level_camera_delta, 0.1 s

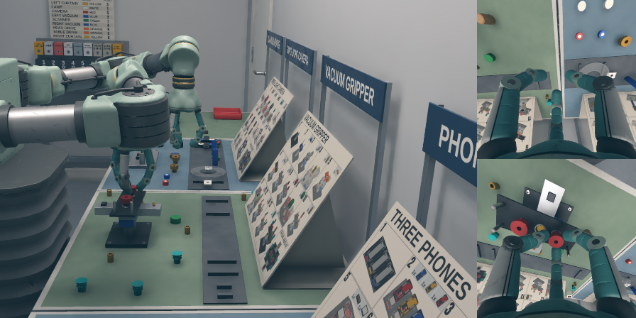R -229 411 1140, 0 100 0, 9 0 100, 25, tips 0 -22 147, 18 10 147, -17 10 147. L -138 374 1406, 0 100 0, -50 0 87, 35, tips 0 25 147, 23 -13 146, -22 -13 146. Base. Camera 523, 1 28 96, 100 -4 0

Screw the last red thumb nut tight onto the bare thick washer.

R499497499500443500504t500498500i502501500m498501500 L500500500500500500501t500500500i500500500m500500500 B500500500
